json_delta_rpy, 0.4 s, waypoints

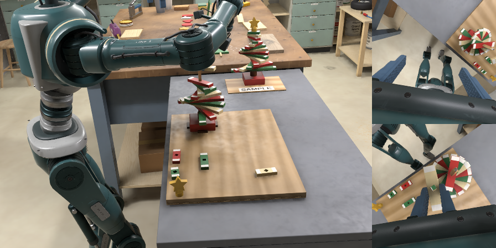R 429 -184 273, -30 30 -90, 73 68 -1, 23. L 401 112 431, 0 0 -100, 0 -100 0, 110. Base. Camera -139 -1273 708, 36 81 -47, 90 -44 -7

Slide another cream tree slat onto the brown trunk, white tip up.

{"right": {"position": {"x": 10.1, "y": 26.8, "z": 15.6}, "rotation": {"roll": 0.3, "pitch": -0.4, "yaw": -1.0}, "grip": 0.12}, "left": {"position": {"x": 0.0, "y": -0.1, "z": -0.1}}}
